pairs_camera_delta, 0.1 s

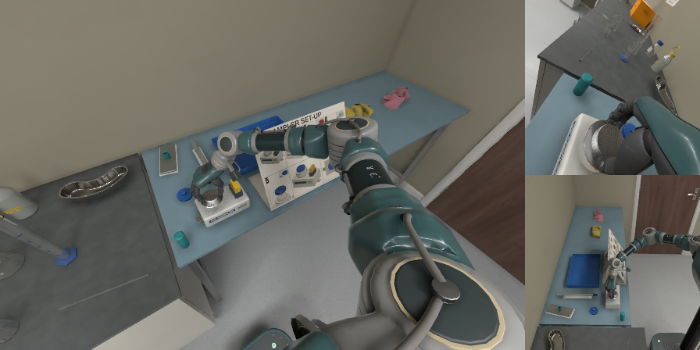R -180 70 733, -1 66 75, -95 23 -21, 45, tips 15 15 124, 25 74 126, 7 76 126, -10 43 56, -22 41 51. Base. Camera 1533, 0 -65 -76

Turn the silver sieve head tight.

position x=+5 y=-2 z=+2 rotation rx=+0.5 ry=+5.6 rz=+5.9 grip=-15 thumb thumb_x=+3 thumb_y=+30 thumb_z=-7 index index_x=-3 index_y=-19 index_z=-5 middle middle_x=-2 middle_y=-19 middle_z=-6 ring ring_x=+0 ring_y=+1 ring_z=+0 little little_x=+0 little_y=+0 little_z=+1 | base forward=+0 left=+0 turn_left=+0.0
